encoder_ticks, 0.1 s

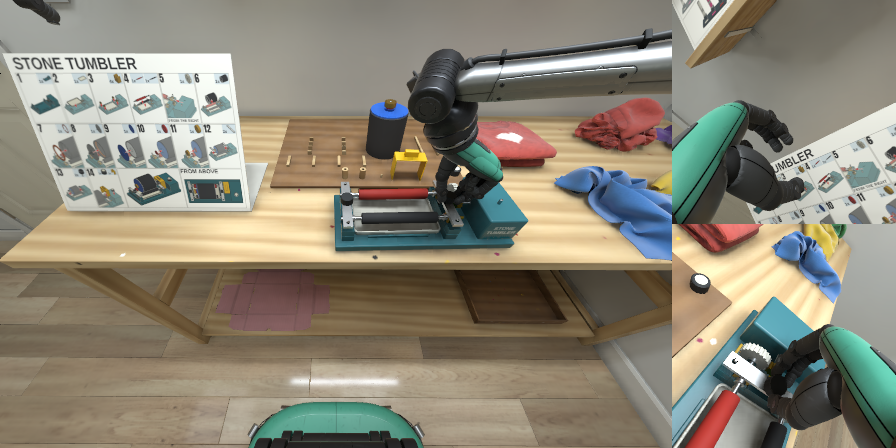R joints 132 38 -117 104 87 -106 143, 521 -222 81, -1 0 -100, 9 -100 0, 15, tips 14 29 124, 24 61 125, 6 57 125, -10 43 56, -22 42 51. L joints 145 76 -94 114 64 -73 49, 572 336 354, 48 9 -87, -86 -15 -49, 38, tips 15 -20 125, 24 -73 125, 6 -73 125, -10 -40 66, -21 -39 59. Torso joints 142. Base. Head 0 34. Camera 198 0 374, 65 0 -76, 0 -100 0
3552,2479,713,3234,3040,840,3678,15,14,29,124,24,61,125,6,57,125,-10,43,56,-22,42,51,3702,2908,977,3346,2773,1216,2605,38,15,-20,125,24,-73,125,6,-73,125,-10,-40,66,-21,-39,59,142,0,0,2048,2049,2439

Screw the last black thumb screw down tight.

3550,2465,709,3210,3052,840,3691,1,22,54,115,21,47,120,6,49,121,-10,43,55,-21,41,51,3700,2906,976,3343,2772,1219,2605,38,15,-20,125,24,-73,125,6,-74,125,-10,-40,66,-21,-39,59,143,0,0,2048,2048,2439
